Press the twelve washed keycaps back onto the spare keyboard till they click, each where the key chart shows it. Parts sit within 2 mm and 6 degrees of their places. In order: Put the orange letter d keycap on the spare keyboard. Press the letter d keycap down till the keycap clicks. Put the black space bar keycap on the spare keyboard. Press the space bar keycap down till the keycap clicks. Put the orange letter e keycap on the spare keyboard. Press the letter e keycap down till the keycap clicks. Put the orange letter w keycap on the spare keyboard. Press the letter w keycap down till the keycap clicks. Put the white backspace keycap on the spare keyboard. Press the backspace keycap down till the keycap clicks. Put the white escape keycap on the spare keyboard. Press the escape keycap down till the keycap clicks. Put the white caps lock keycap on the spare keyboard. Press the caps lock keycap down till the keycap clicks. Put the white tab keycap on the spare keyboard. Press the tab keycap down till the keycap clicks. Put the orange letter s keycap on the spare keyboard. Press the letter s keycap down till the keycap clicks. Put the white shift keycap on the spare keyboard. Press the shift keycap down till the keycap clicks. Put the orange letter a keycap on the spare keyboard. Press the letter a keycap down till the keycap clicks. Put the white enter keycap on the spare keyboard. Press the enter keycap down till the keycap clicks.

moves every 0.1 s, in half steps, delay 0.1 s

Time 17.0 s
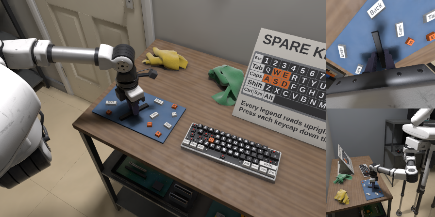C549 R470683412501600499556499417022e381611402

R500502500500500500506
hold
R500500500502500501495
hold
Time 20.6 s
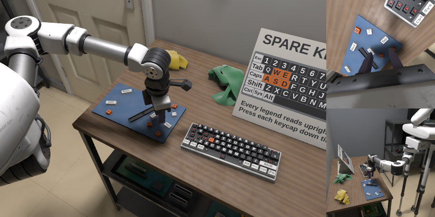C549 R491672398498600509529509405045e405603411

R435524552507470504500
R457526536505478503500
R477526520504486502500
R491520509
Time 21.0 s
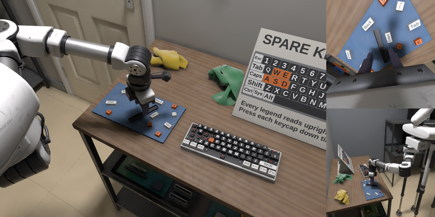C549 R477677409493599512549514414045e393602407

R499512502
hold
hold
hold
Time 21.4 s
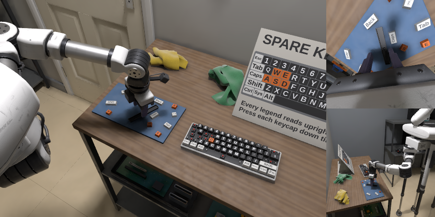C549 R476680410493599513551515416045e392604407

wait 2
R500506500500496500500
R500512500500494500500
R499514502
R499514502
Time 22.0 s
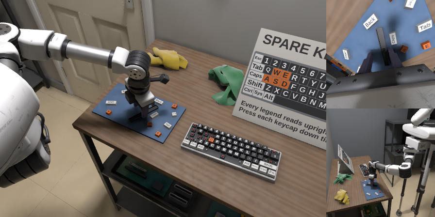C549 R476681410492599513553515417045e393604407

R499510502
R499506502
hold
R500502500
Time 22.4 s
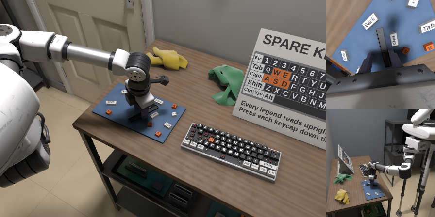C549 R476683410492599513553515417045e393605408

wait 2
R501498503
R499496506
R496494507
R496492507
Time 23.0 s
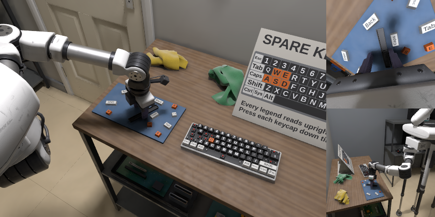C549 R476683411492599513554515417045e393605408

R496490507
R495488509
R493490510
R493492510
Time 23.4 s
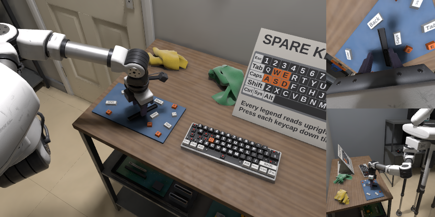C549 R475681413492599513553515417045e391604407

R493496510
R490496511
R487498512
R487498512
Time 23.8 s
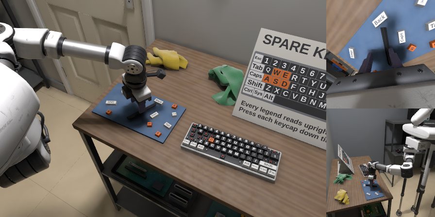C549 R473679415492599513553515417045e389603406

R489500512
R488500514
R486500515
R487500513
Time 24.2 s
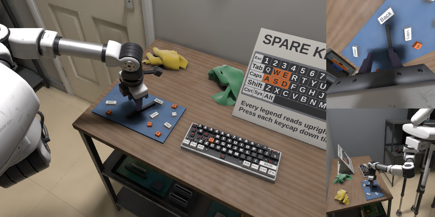C549 R471679418492599513554515417045e387603405

R490498511
R496494507
R505490498493500496500
R515490488486500493485
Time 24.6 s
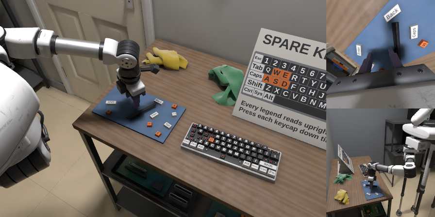C549 R469678420492599513554515417045e385602404

R523500476483500489500
R526510471483500489481
R518514478
R509510487496500498500
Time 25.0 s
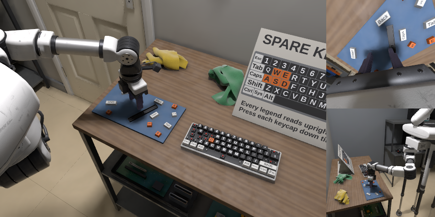C549 R473678416499600502554502416042e385606404

hold
hold
R500500500
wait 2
R502500496505500503519
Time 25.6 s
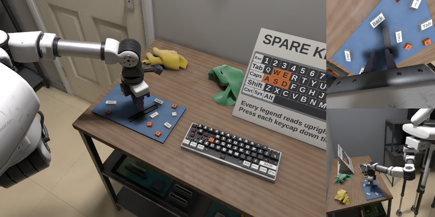C549 R474680414500600500554500416026e385607404

R504498493511500505500
R505496489512500506500
R505496489512500508500
R505498491512500508500
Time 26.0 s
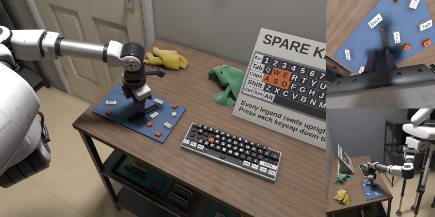C549 R475679412496600507554508416031e388605405

R504500493510500507500
R503506495507500504500
R502512496
R499516497
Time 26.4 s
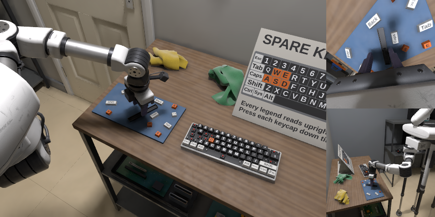C549 R476680411492599513554516417045e392602407

R498516499
R500514500
R501510503
R498504504
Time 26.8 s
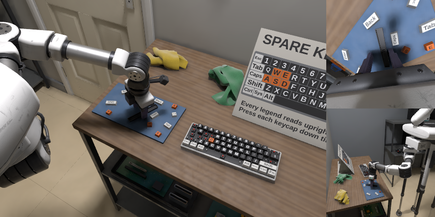C549 R476683411492599513554516417045e393604408

R497500505
R496494507
R494492508
R494490508
